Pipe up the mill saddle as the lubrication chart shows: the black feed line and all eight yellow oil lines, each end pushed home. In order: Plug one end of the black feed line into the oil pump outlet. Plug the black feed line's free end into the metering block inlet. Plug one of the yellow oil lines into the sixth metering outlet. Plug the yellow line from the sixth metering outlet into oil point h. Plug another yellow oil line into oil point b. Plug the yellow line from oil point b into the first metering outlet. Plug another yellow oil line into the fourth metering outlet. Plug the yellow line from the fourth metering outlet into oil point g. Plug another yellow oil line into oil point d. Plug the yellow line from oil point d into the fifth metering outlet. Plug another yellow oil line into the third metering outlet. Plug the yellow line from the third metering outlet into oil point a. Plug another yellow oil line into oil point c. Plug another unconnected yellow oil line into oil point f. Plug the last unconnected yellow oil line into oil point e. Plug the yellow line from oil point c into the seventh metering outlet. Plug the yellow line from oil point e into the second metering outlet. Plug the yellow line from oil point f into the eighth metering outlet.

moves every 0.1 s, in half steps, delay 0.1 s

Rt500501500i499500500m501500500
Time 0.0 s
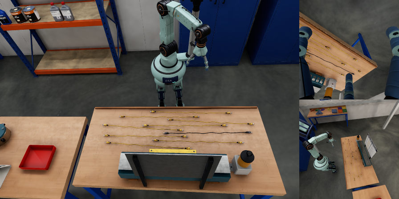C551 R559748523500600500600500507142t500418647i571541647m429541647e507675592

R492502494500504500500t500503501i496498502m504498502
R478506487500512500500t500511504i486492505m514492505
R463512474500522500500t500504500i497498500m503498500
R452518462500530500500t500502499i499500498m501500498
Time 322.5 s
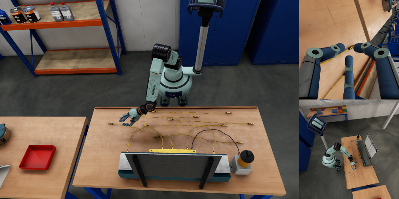C551 R416803443416552489463458583021t500481647i516509647m484509646e493700495

R438526523499530498500
R449522519501526497500
R462518514499518498500
R476512509500512500500
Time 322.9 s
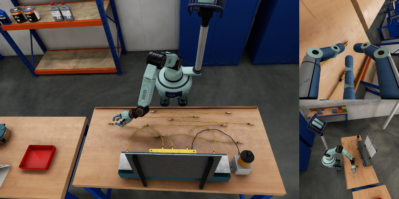C551 R403809449416554508481458589021t500481647i516509647m484509646e485708491

R489504504
hold
hold
R491508505
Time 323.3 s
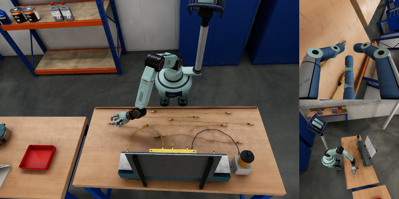C551 R399811450417554512486458590021t500481647i516509647m484509646e483711489

R479518512500502500500
R469530515
R464538518500504500500
R466540517
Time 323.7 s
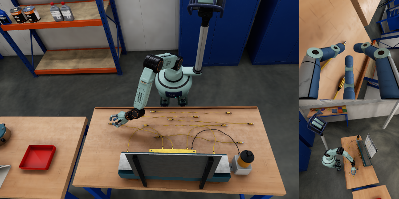C551 R395814452417554513487458590021t500481647i516509647m484509646e480713489

R472536510
R483526506
R492520503
hold
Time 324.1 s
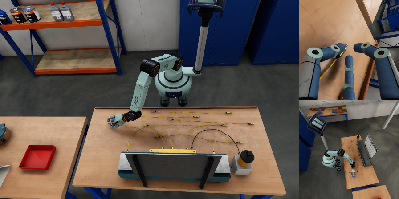C551 R389822455417554515488458590021t500481647i516509647m484509646e475719487

hold
R500500500
hold
R500502500
R499508498500504500500
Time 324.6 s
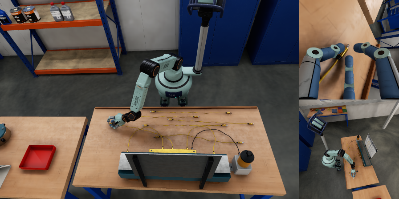C551 R389823455417554514488458590021t500481647i516509647m484509646e474720487

R499516498500506500500
R500516500500504500500
R500512500
hold
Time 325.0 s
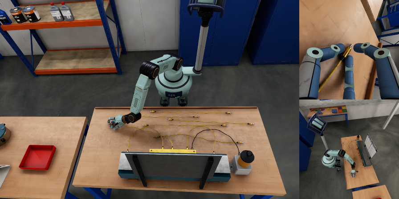C551 R389826455418554517491458590020t500482646i516509647m484509646e474722485

Rm499500501
Rt500503501i496497500m503498501
hold
Rt500499501i499499500m500499500
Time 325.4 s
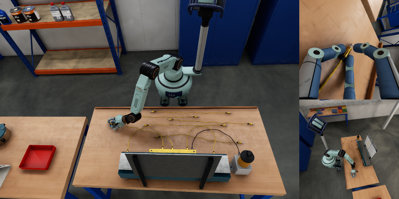C551 R389826455418554517491458590016t500485646i514508647m487509647e473723485

Rt500502499i495497498m504496498
Ri495497497m505495497
Rt500503498
Rt500503499
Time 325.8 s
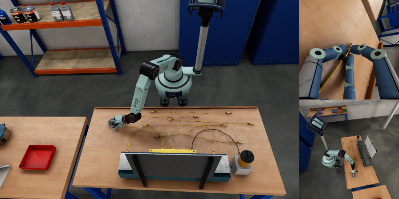C551 R389826455418554517491458590009t500487646i509505645m489508646e473723485

hold
hold
Ri499500500
hold
R498496501
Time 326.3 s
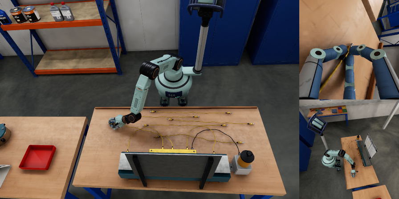C551 R389826455418554517491458590008t500487646i508505644m489508646e473723485

R501488502
R504484505500502500500t500502499i501500500m503496498
R512486510500504500500i501500501m502497499
R532488524500506500500
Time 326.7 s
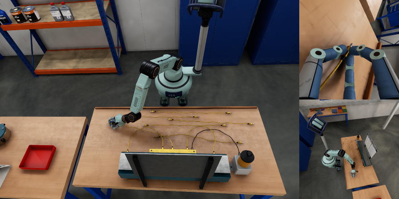C551 R389824455418554517491458590008t500487646i507505644m489508646e474721486

R550492539500510500500
R560496548500514500500m503496498
R558500549500514500500
R551500541500512500500
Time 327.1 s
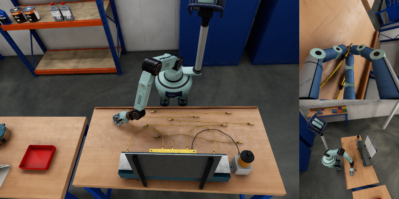C551 R399823463419554522497458591009t500486646i508505645m488508646e479716487

R541500532502510499500
R526504518t500503499
R509510507500504500500m502496499
R501510502
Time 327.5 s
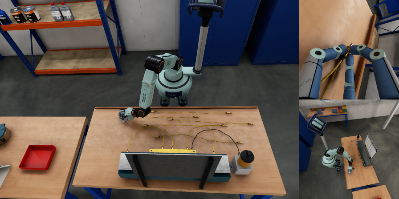C551 R408823470421554527503458591009t500486646i508505645m489508646e482713487

R500510500
R501510502
R501508502
R498506501
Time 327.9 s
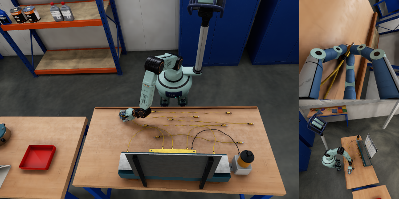C551 R408824470421554528504458591009t500487646i509505645m490509646e482714487

R498504501i498498499m501494499
Ri497498498m502494498
Rt500504499
Rt500504498i495497497m504495497
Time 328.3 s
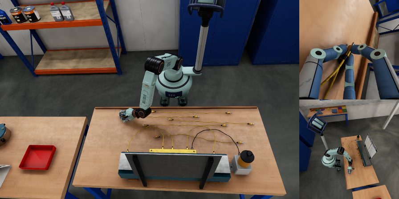C551 R408825470421554528504458591010t500487646i510506645m488508647e482714486

R500504500m505495497
Rt500504498
R500490500i495496497
R501472497501498497500m504496497
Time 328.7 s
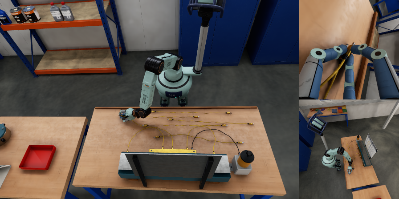C551 R409825471421554528504458591010t500487646i510506645m489507646e482714486

R505462492500490500500i497497498m504497498
R512462487501480502500t500503498i498498499m503498498
R514468480501474502500
R513476476499470503500
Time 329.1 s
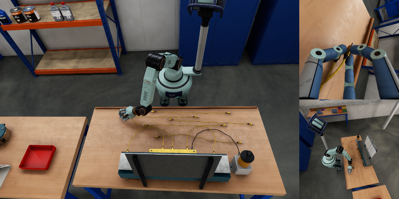C551 R410818469419554522497458591009t500487646i509505645m488507646e485708490

R514480474499470504500m503498499
R516482475501470504500
R516478475501468504500
R514478476499468503500
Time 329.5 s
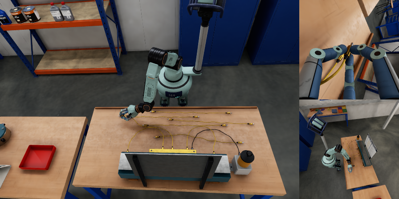C551 R413813463414552504478457588009t500486646i510505645m488507647e489703494

R514482476499468503500
R516484473501470502500
R518488468500470500500
R519490465500468500500
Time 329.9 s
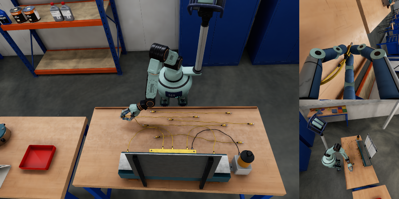C551 R416809456415550483459457580009t500487646i510505645m488508647e491699498

R519492465500468500500
R519492465500468500500t500504499i496497498m504497498
R519490465498468501500m505497497
R521492465500468500500m504497498
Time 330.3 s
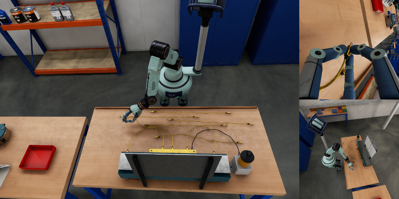C551 R421807448421550464441456568009t500487646i509505645m488508647e491696501

R521492465500470500500m505497497
R521490465500468500500m504497498
R521492465499468498500
R520496463499468498500t501505498
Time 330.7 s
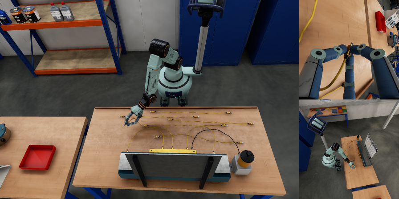C551 R426805440432550446427456552009t500487646i509504645m489508646e491695503

R518498462500468500500
R517500460500468500500m505496497
R517502460500468500500i495497497
R515502460499468498500
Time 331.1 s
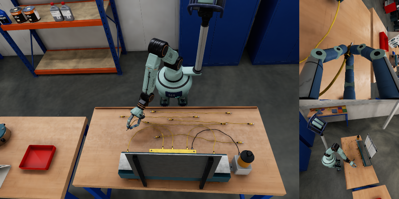C551 R430804431446550432417456534009t500487646i509505645m489508647e489695504

R513502459497468499500
R512502457498468501500
R514502457500468500500
R514506457500468500500
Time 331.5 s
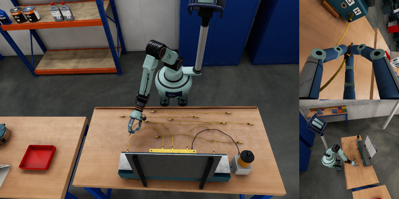C551 R434805421464550421411456513008t500487646i509505645m489508646e485698502

R513514455494470500500
R510524452487472500500
R503532445486472503500
R499534445486476503500
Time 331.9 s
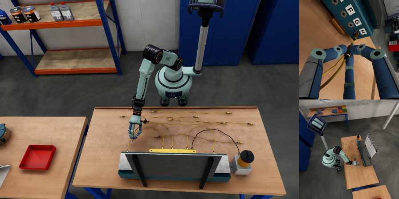C551 R438808411482546413410456495008t500487646i509504644m489508646e480704498

R500530447492484501500
R501522451
R501512463498500501500
R499508475
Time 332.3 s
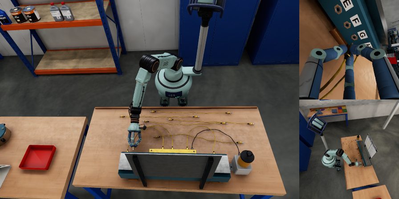C551 R438814399493541409412454486008t500487646i509504644m489508646e474715491

Rt500504498i497499499
Rt500503499i498500500m504496498
R500500500
hold
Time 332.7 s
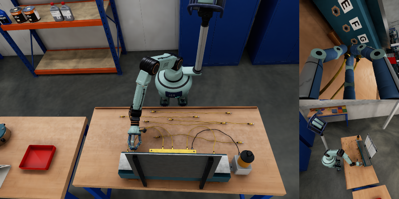C551 R438815396492540409412454487009t500487646i509505645m489508646e474717489

hold
R497502497494498500500m504497498
R495502493487498500500
R495502491489498500500
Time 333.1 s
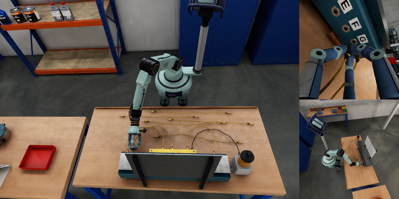C551 R437815396493539408412454488009t500487646i509505645m489507647e474718489

R496498489
R498498490
R501498491t500503499i499499499
R500500494
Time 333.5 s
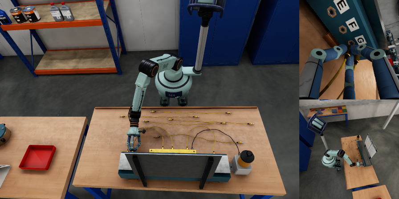C551 R437815393493534406412453489009t500487646i509505645m489507647e472720488

R499500496t500502499m503497498
Ri499500500
hold
Rt500505498i496498499m506496497
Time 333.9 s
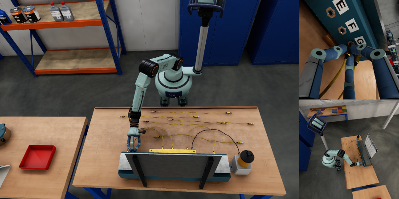C551 R437815393493534406412453489009t500486647i510505645m488507647e473720487

Rt500507497i493496497m509494496
R501502496t500508496i492496495m511493494
Rt500507497i493497496m509494495
R502500493t500508497i492496496m510494495
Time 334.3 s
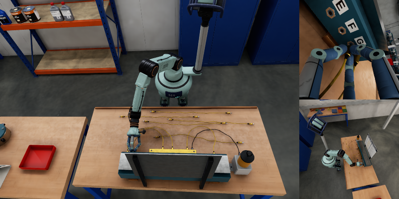C551 R437815393493534406412453489008t500487646i509504645m489507646e473720487

R501500491t500509496i491495496m511493494
Rt500510495i490495494m512492492
R500502494m513492493
hold
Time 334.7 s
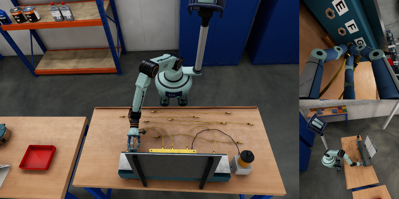C551 R437815392493534406412453489007t500487646i508504645m489507646e473721487

hold
hold
R499500498i491495495
R500500500t500506497i494497497m509495495
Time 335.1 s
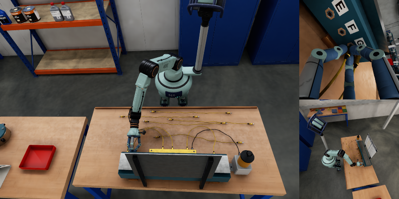C551 R437815392493534406412453489007t500487646i508504645m489507646e473721487

R501498504508498499500t500500499i501501500m502499498
R502498510515498499500t500496500i506504501m497502500
R502500518517498500500t500496500i507504501m496502500
R503500520517498500500t500496500m496501500
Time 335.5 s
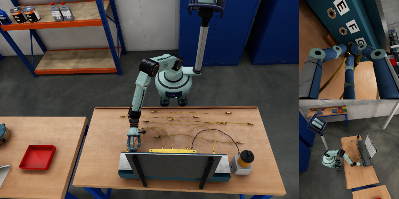C551 R437815393494541409412454485013t500485646i512507646m488508646e474719488

Rt500499500m496501500
R501502504504500501500i500500501m498501500
R500502500502500499500m500500501
hold
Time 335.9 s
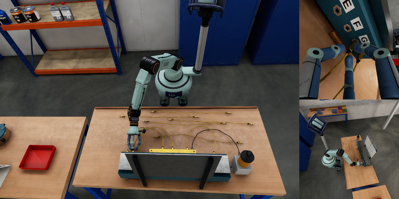C551 R438815395495547412412455482019t500483646i515509647m484509646e475716490

Rm501500500
hold
R503498501
R504496501t500504501i495497500m505497500
R504496501t500504500m504498500
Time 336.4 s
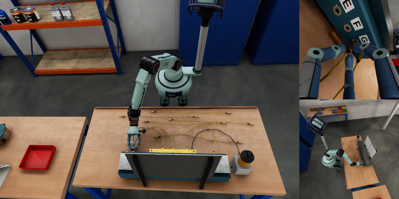C551 R438815395495547412412456482018t500483646i515508647m485509647e475715490

Rt500505500i495497499m504497500
Rt500503499i496498498m503498499
Rt500506498i492496496m508496496
Rt500501499i498499499m503499498
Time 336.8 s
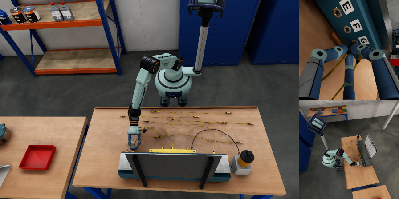C551 R438814395495547412412456482007t500488646i509505646m489506647e475715490

Rt500503498i495497498m506497497
Rt500503498i495497498m506497497
Rt500502499i498499499m503498498
R496502499t500501500i498499499
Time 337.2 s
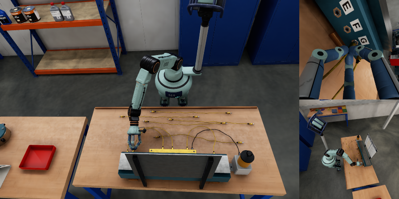C551 R438814395495547412412456482002t500490645i506504645m491505646e475715490

R493502498
R494502496m503499499
R497500492
R498498490m503499499
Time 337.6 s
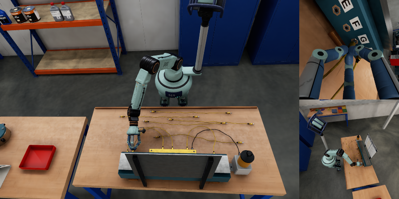C551 R437815395495547412412456482002t500490646i506503645m491505645e474716490

R500498487t500502499
R500498487t500503499i497499499m504498498
R500498483i496498498m505498497
R501498478t500504498
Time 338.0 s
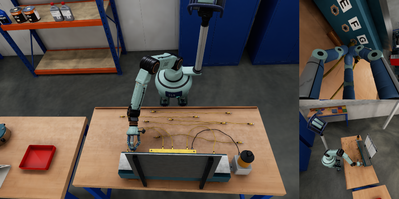C551 R437814394495547412412456482002t500490646i506503645m491503645e474716490

R500500477m506499498
hold
hold
hold
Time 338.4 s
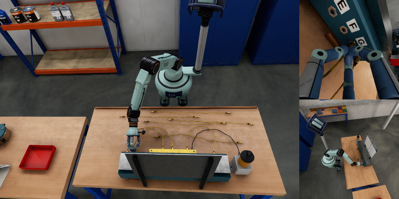C551 R437814393495547412412456482001t500490645i505503644m491503645e475716489

R498502484
R498502482
hold
hold
R501500491
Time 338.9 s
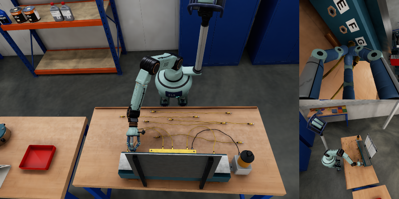C551 R436814393495547412412456481001t500490645i505503644m491503645e475717489

R502500499
R501502504
R502502506
R500500506
